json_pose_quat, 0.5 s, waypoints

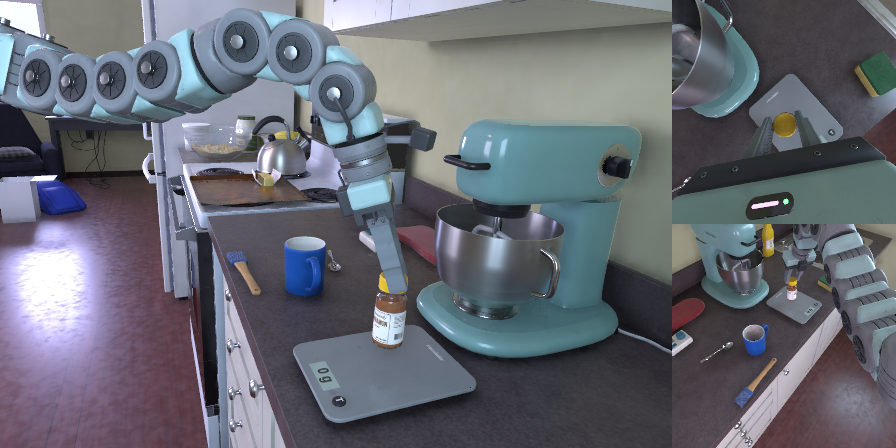R 745 -366 150, 29 -16 -94, -50 -87 -1, 38. Base. Camera 441 -856 406, 37 87 -31, 92 -38 5
{"arm": {"position": [0.745, -0.366, 0.150], "rotation": [0.041, 0.952, -0.256, 0.164], "gripper": 0.038}, "base": [0.000, 0.000, 0.000]}

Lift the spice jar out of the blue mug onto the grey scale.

{"arm": {"position": [0.744, -0.370, 0.139], "rotation": [0.043, 0.952, -0.255, 0.167], "gripper": 0.001}}
